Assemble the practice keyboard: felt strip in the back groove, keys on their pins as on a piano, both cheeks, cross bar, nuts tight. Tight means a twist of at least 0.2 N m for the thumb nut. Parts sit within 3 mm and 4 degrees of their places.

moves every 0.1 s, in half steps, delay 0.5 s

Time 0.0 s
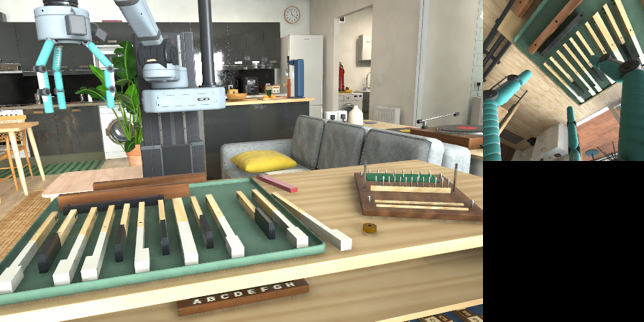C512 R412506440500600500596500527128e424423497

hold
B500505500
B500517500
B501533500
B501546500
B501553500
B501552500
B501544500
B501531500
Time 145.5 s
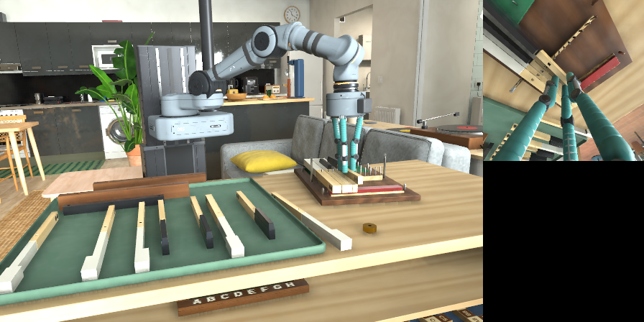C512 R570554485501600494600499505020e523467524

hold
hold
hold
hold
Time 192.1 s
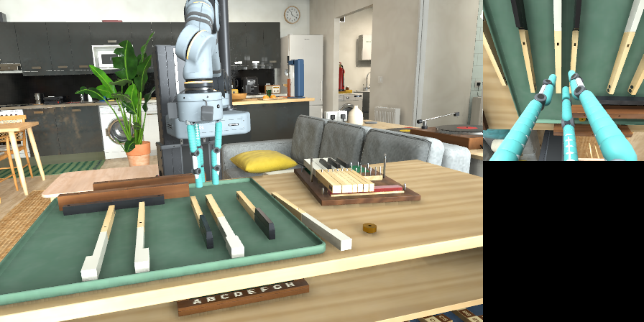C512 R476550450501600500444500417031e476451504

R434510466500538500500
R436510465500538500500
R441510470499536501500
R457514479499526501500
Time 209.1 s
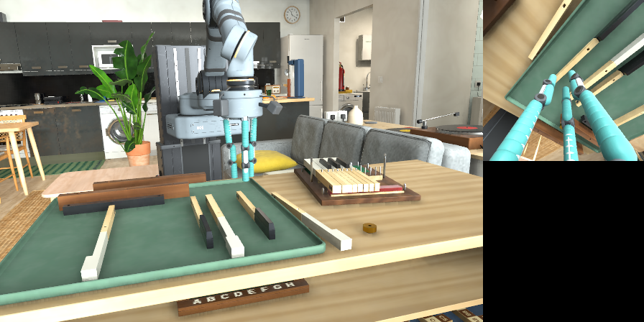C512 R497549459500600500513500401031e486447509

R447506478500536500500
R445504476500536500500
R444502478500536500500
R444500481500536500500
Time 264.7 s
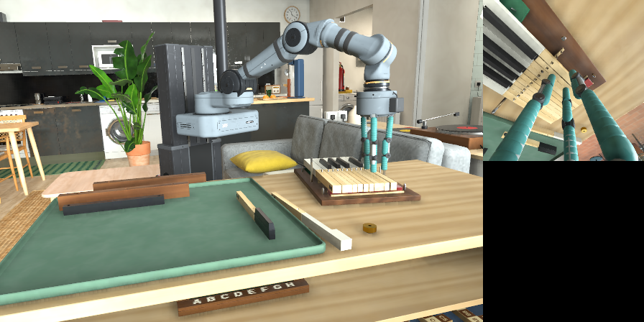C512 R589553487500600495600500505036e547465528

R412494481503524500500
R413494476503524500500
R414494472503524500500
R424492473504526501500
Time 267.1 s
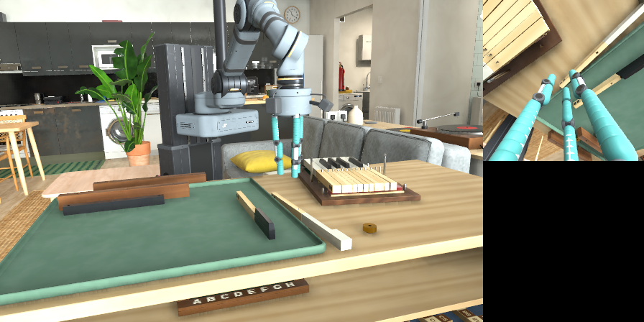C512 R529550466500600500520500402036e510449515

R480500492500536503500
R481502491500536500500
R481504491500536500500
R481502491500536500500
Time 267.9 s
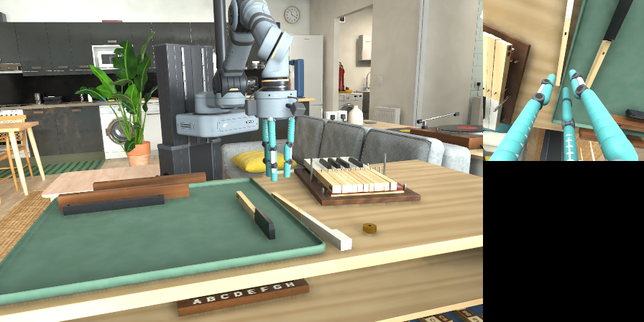C512 R519551462500600500461500408036e506450512

R478504488500538500500
R478506485500536500500
R480506481499536501500
R475508480499536501500
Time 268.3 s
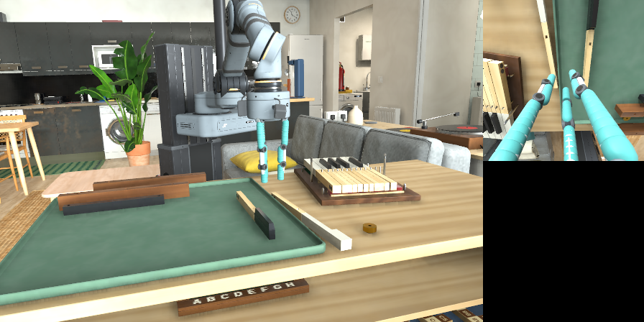C512 R516551460500600501439501420036e504451511

R475510480500536500500
R472510480500536500500
R474512481500536500500
R483512486500526500500
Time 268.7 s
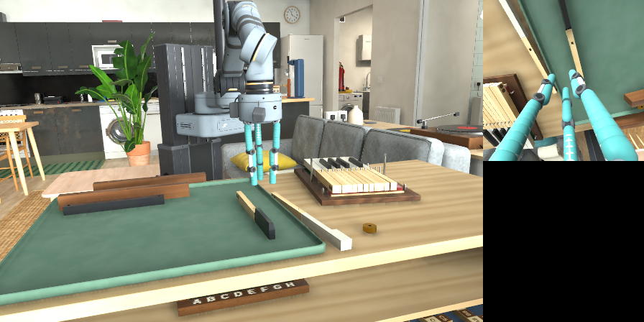C512 R511552457500600501419501441036e502453509

R493514493500514500500
R498512496499506501500
R501510499
hold
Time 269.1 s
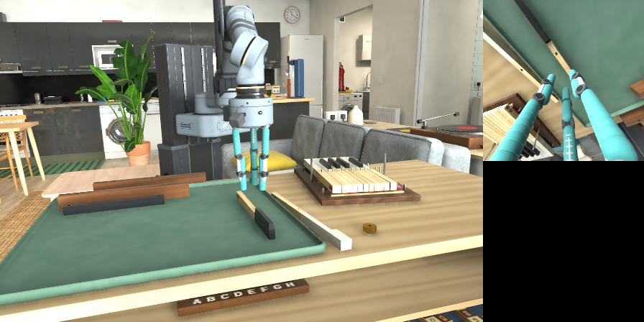C512 R504554452500600501405500469036e498457505

R499502501
hold
R500500500
hold
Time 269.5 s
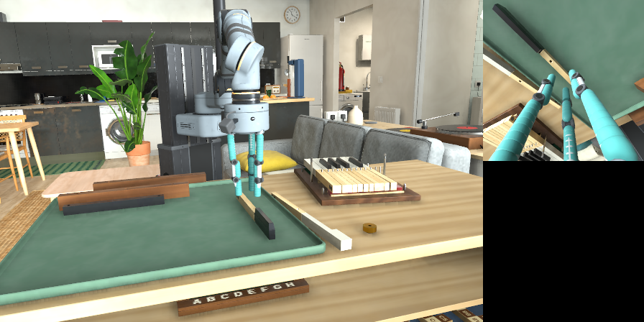C512 R503557451500600500403500476036e498459504

hold
R499504499
R498510496
R500516497
R501518499
R500516500
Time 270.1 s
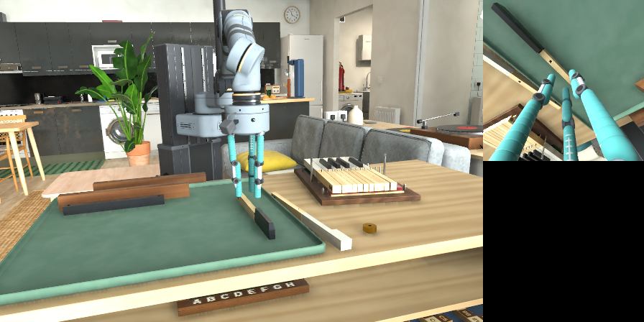C512 R503557451500600500403500475036e498459504

R500514500499500499500
R500510500
R500506500
hold
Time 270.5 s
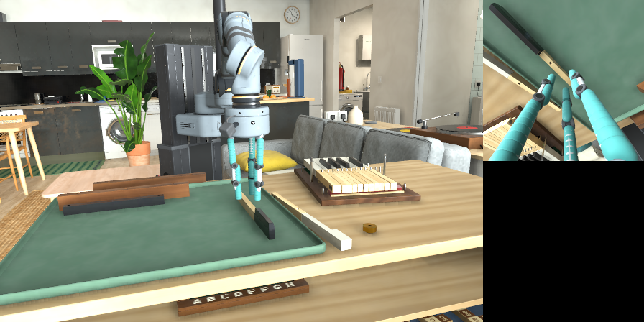C512 R503560450500600500403500475036e498461503

R500502500
hold
hold
R500500500500500500477
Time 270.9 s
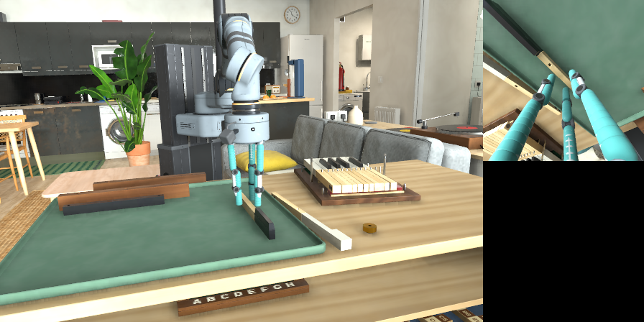C512 R503562450500600500403500475036e498462503

hold
hold
hold
hold
hold
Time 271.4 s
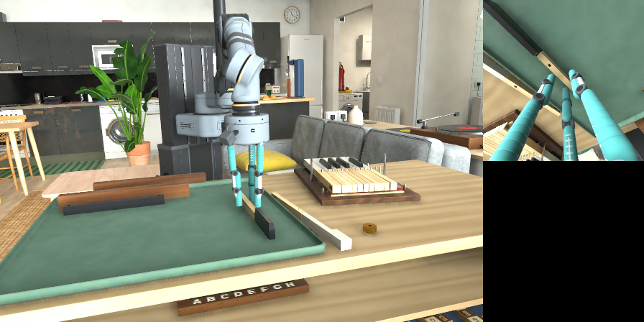C512 R503563451500600500403500475036e498462503

hold
R500500500500500500490
hold
hold
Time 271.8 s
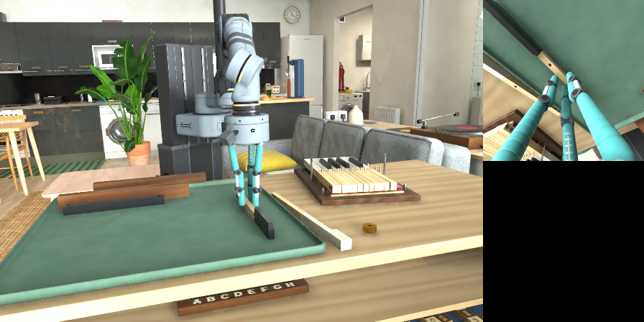C512 R503563451500600500403500475021e498462503

hold
hold
R500494500
R500482500e497480497
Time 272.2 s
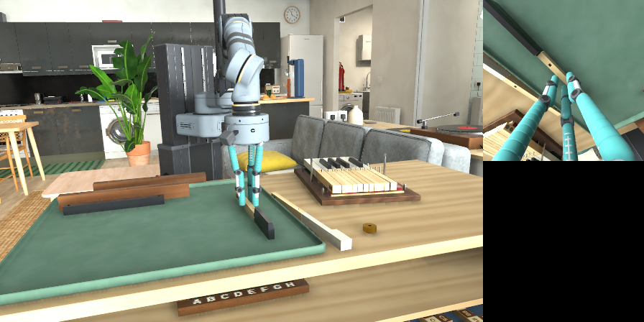C512 R503563451500600500403500475020e498462503

R500466500e497462497
R500452500e499454499
R501446501e499452501
R500450500e499456501
R499458501e500462500
R499468501e500466497
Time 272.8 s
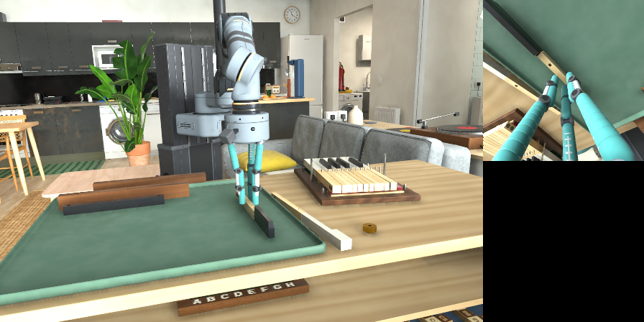C512 R503560450500600500403500475020e497458503

R500478500e501470496
hold
hold
hold
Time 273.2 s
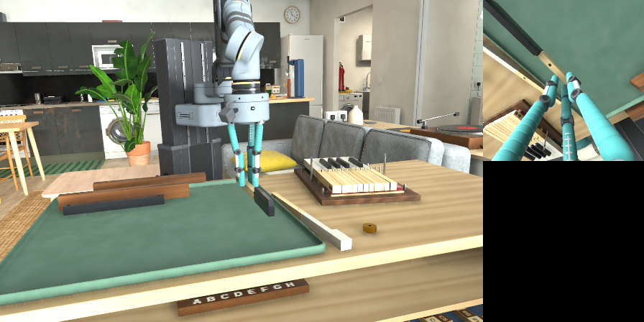C512 R503549450500600500403500475020e497448503

hold
hold
R509498503500490500500
R516496507500480500500
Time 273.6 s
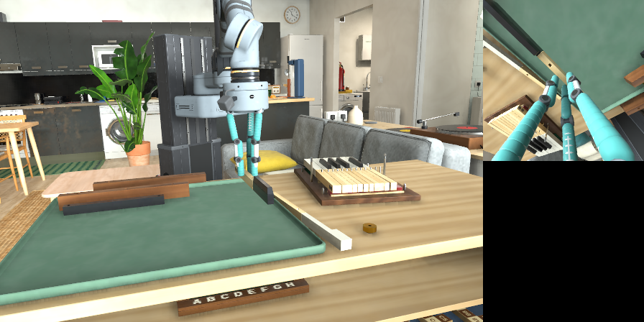C512 R503545451500600500403500475020e497444503

R522494515500472500500
R522492520500466500500
R522490523500464500500
R522486520500464500500
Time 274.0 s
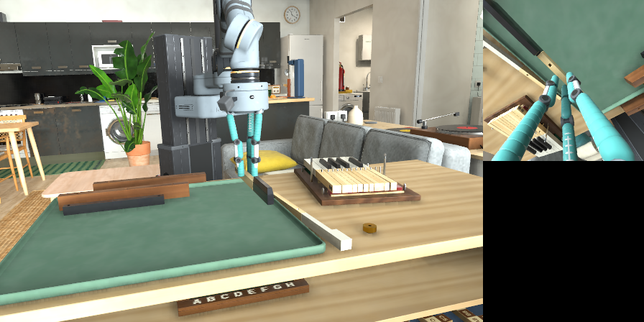C512 R503545451500600500403500475020e497444503

R522488520501464501500
R522488520501464501500
R522488520500462500500
R522486518501462499500
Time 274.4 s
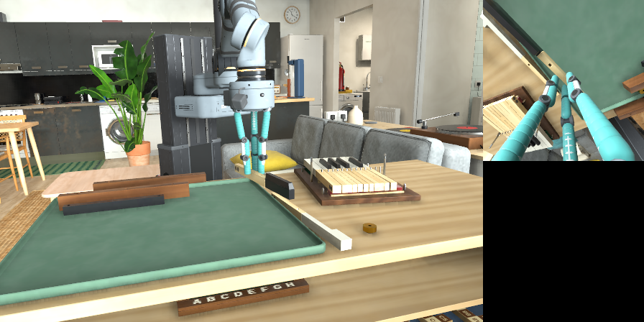C512 R508544454500600500412500453020e501441506

R519492515501464499500
R514498508500464500500
R513500507500464500500
R513498507500464500500
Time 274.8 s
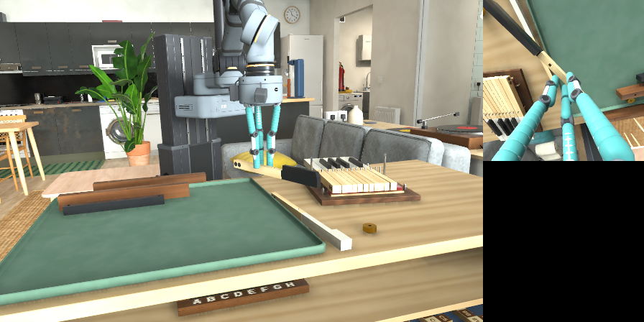C512 R513541458500600500428500431020e503437509

R513496507500464500500
R513498507500462500500
R513498507500462500500
R513498507500464500500
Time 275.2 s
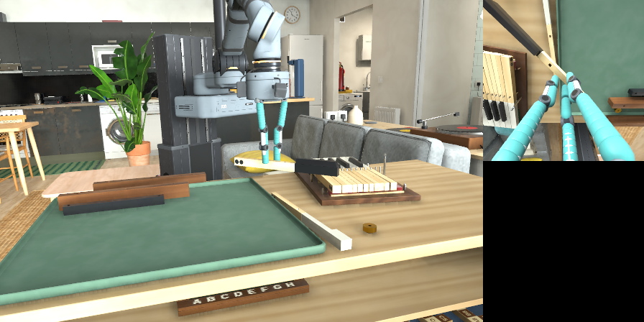C512 R516540461500600500448500415020e505436510

R514496508500464500500
R516498507500464500500
R514500505501464499500
R513500507501464499500
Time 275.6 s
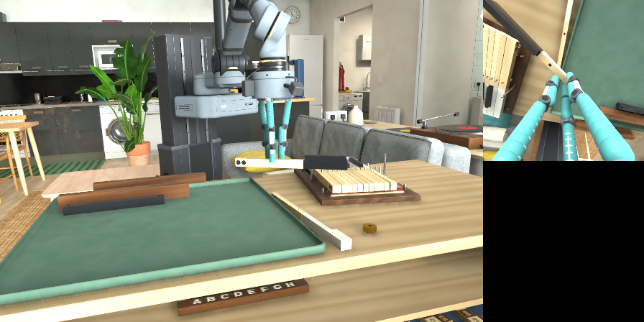C512 R520540462500600500478500403020e507435511

R513498507500464500500
R514498508500464500500
R514498508500462500500
R514500508500462500500
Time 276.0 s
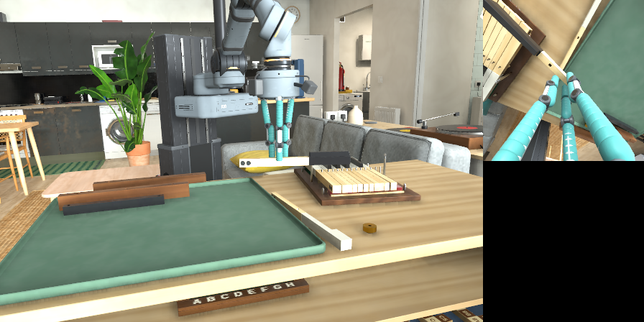C512 R523539464500600500502500400020e508434512

R513500507500464500500
R513498507500464500500
R513498507500464500500
R514498508501462499500
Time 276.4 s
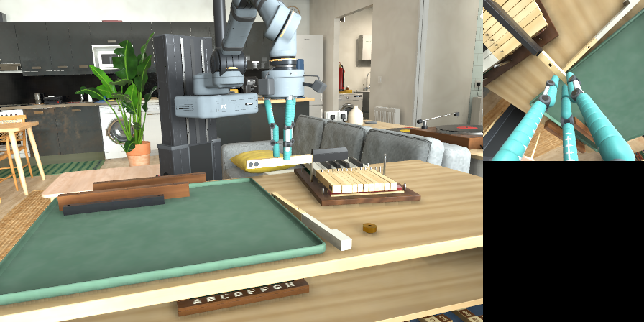C512 R526539465500600500533500406020e509434512

R516498507501462499500
R514500505500464500500
R516500507500464500500
R522498509500464500500
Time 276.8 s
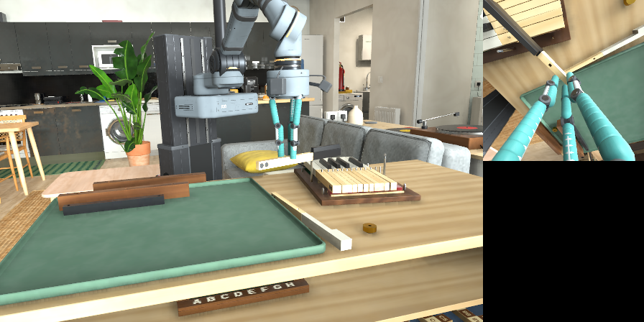C512 R529539467500600500556500417020e510434513

R546498515500470500500
R576500524500474500500
R589500528500474500500
R590498526499474499500
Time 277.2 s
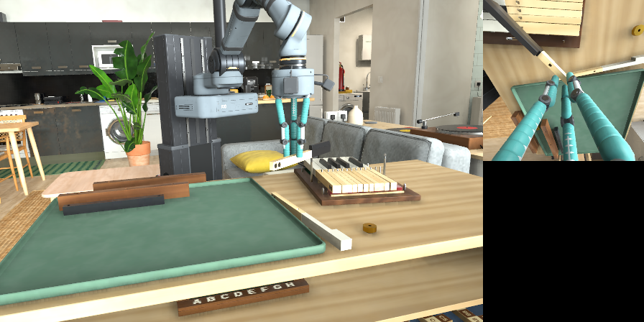C512 R532539468500600500579500439020e512434514

R586496525499474499500
R586498525500474500500
R589500525500476500500
R589500525500476500500
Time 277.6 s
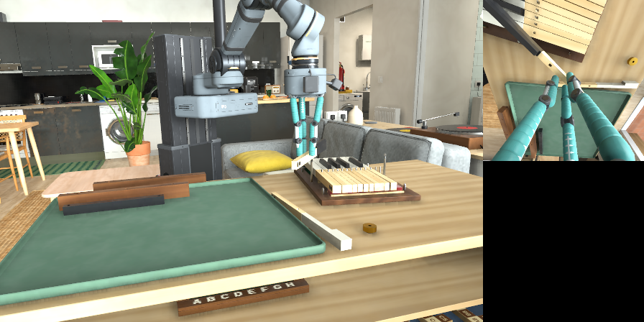C512 R545539472500600501591501459020e521436516

R587500527499474499500
R586500531500474497500
R590500532500476497500
R587502529500478500500
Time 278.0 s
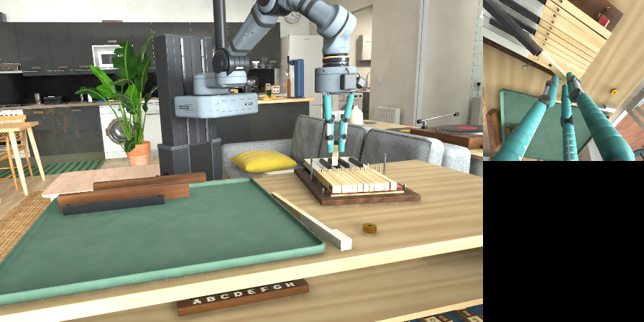C512 R561538477499600500597501475020e529439519

R559512519500486500500
R527522506
R507526496
R501528496499500499500
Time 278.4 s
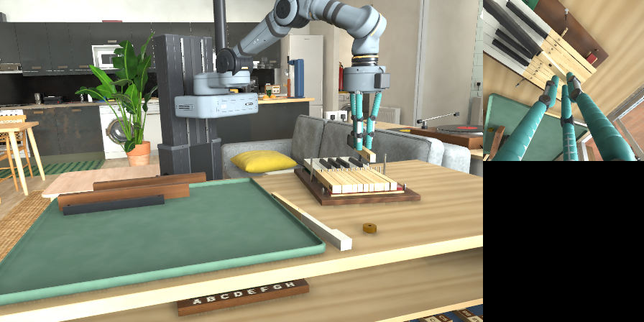C512 R583538483500600500600500497020e544451524

R501530499
R501528501
R500520500
R500512497
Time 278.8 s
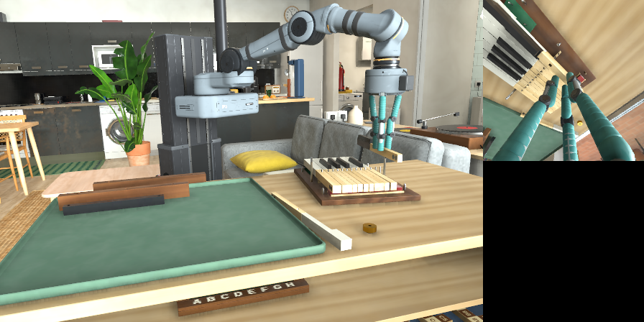C512 R594541487499600500600501505020e550459525

hold
R500502500
hold
hold
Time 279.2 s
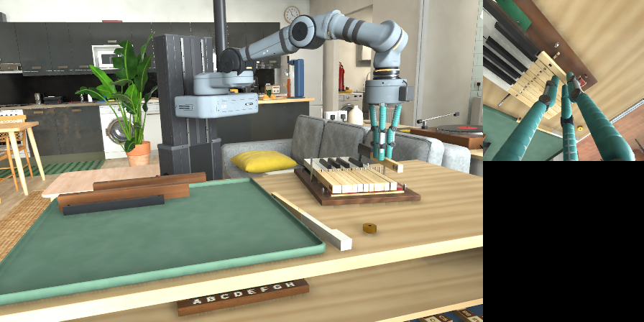C512 R594547487499600500600501505020e551462525

hold
hold
R499500501
R500502503501500499500
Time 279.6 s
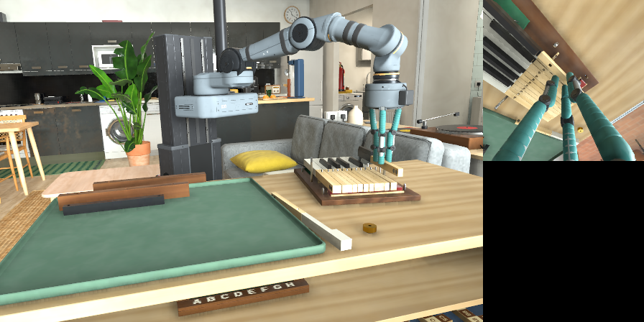C512 R594549486500600500600500505020e551463525

R500504503
hold
R500502500
R500504500
R500504500
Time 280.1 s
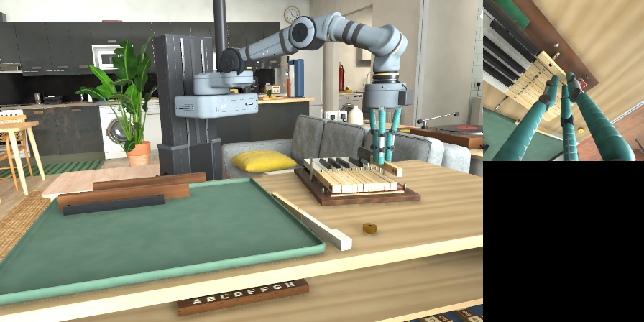C512 R594549487500600500600500505020e551462525

R500504500
R501504501
R500504500
R500504500
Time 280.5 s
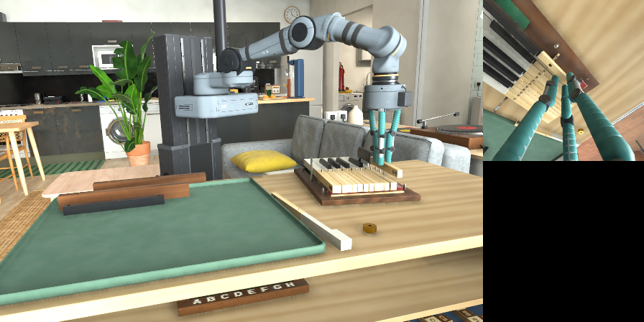C512 R594550487500600500600500505020e551462524

R500504500
hold
hold
hold
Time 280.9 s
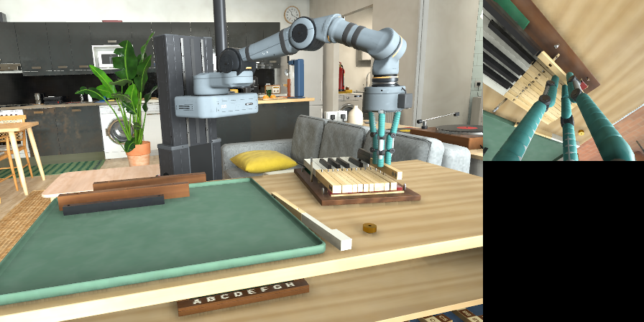C512 R594551487500600500600500505020e551463524

hold
R499502501
R499502501497500500500
R499504501494500500500
R499504501494500500500
R499504501496500499500
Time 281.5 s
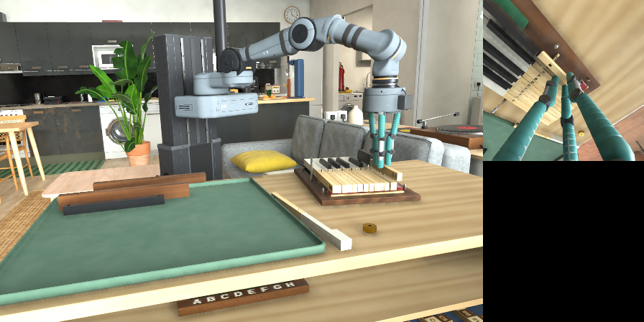C512 R594552487500600500600500505020e551463524

R500504500496500499500
R500506500
R500506500
R500506500
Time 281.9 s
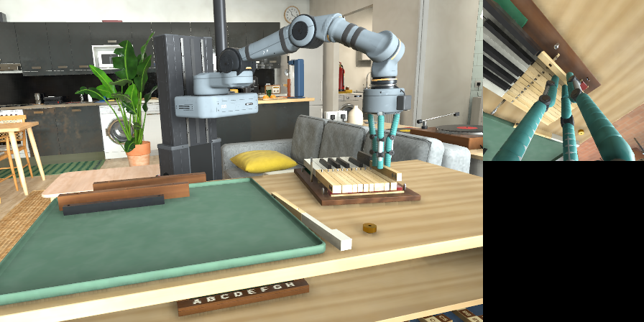C512 R594553487500600498600500505020e551461525

R500504500
R500504500
R500504500
R501504499
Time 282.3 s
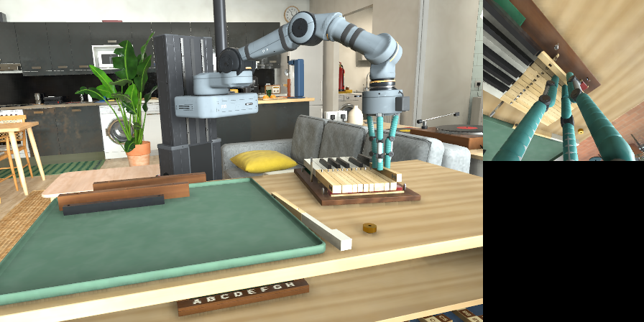C512 R594554487501600495600500505020e551459526

hold
hold
hold
hold
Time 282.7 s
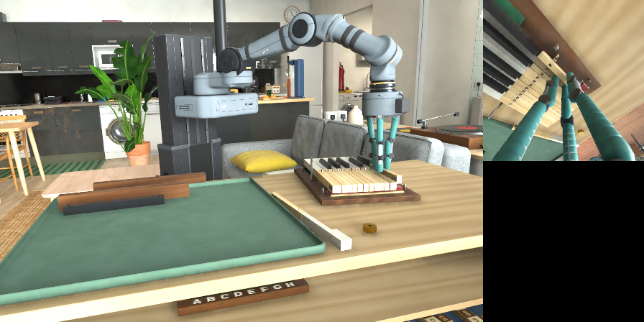C512 R594555487501600495600500505020e551460526

R500500500500500500514
R500500500500500500511
hold
hold
hold
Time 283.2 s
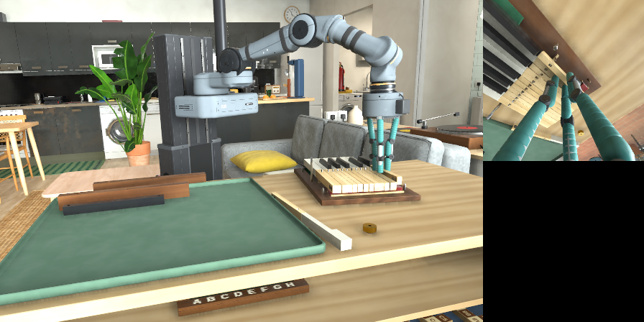C512 R594555487501600495600500505020e551460526

hold
hold
hold
R500494500
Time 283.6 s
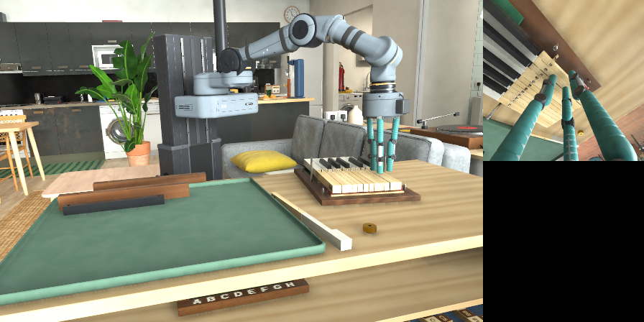C512 R594555487501600495600500505031e551460526

R499490499
R494484497
R486482495500504500500
R460486487501512501500
R430494478503518500500
R416496473503522500500
R413494476503522500500
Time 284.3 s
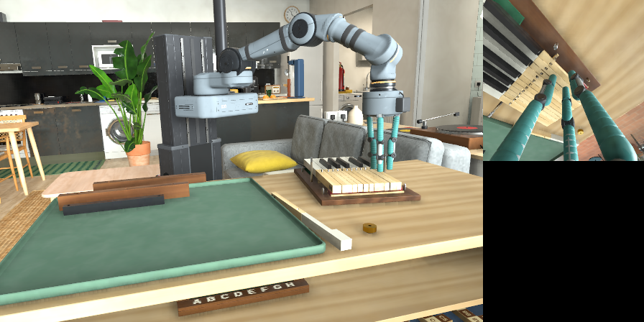C512 R594553487501600495600500505031e551459526

R411490478503522500500
R409488475503522500500
R407488471504522501500e437474471
R411490469504522501500
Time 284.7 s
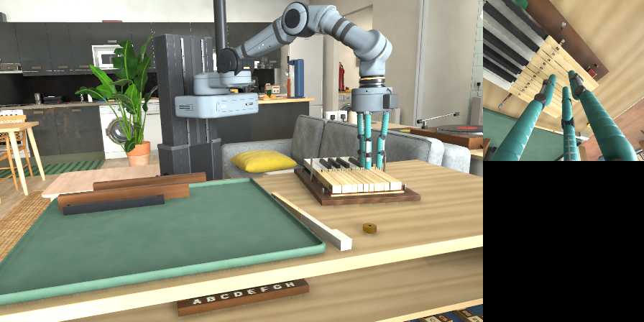C512 R581551483500600496600499493031e543450522

R415494471504522501500
R420496475503522500500
R446498482501528501500
R471500487501534501500
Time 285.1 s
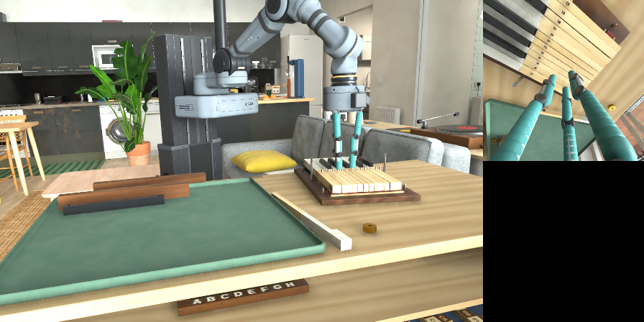C512 R563549478500600497598499479031e534444519

R488502492501536501500
R493502493500536500500
R491502492499536501500
R490502490499536501500
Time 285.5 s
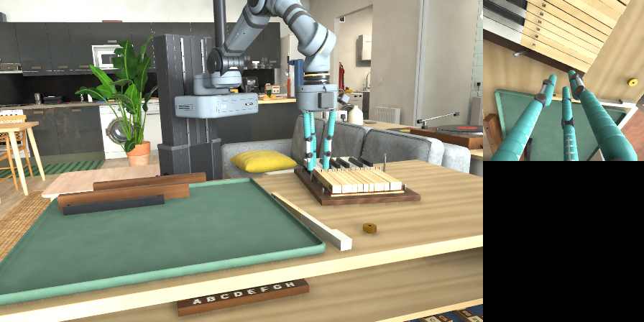C512 R544548472500600500591499459031e519439513

R491502489500536500500
R493502490500536500500
R493502490500538500500
R493502490500538500500
